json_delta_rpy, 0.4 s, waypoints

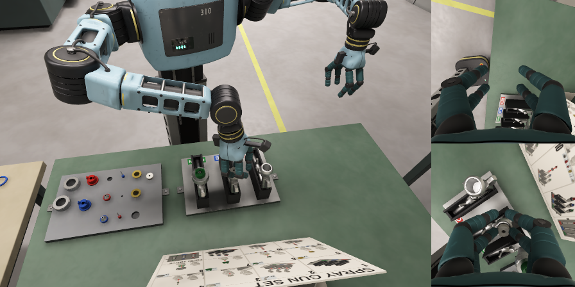R 508 -21 149, 17 16 -97, 69 -72 0, 9, tips 19 -15 129, 19 11 129, -19 18 130, -19 -16 131. L 381 401 216, 9 -1 -100, 99 -9 9, 49, tips 19 33 131, 19 -33 131, -19 -33 131, -19 33 131. Base. Camera 830 -237 715, -59 26 -77, 40 92 1

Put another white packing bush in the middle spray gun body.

{"right": {"position": {"x": 1.2, "y": 1.3, "z": -4.0}, "rotation": {"roll": -3.3, "pitch": 3.6, "yaw": -0.2}, "thumb": {"thumb_x": 0.0, "thumb_y": 0.0, "thumb_z": 0.5}, "index": {"index_x": 0.0, "index_y": -0.5, "index_z": 0.2}, "middle": {"middle_x": 0.0, "middle_y": -5.9, "middle_z": -1.7}, "ring": {"ring_x": 0.0, "ring_y": 5.9, "ring_z": -1.7}}, "left": {"position": {"x": 0.0, "y": -0.4, "z": 0.2}, "thumb": {"thumb_x": 0.0, "thumb_y": 0.6, "thumb_z": 0.1}, "index": {"index_x": 0.0, "index_y": -1.0, "index_z": 0.1}, "middle": {"middle_x": 0.0, "middle_y": -0.8, "middle_z": 0.0}, "ring": {"ring_x": 0.0, "ring_y": 0.1, "ring_z": 0.0}}, "base": {"forward": -0.1, "left": 0.0, "turn_left": 0.0}}
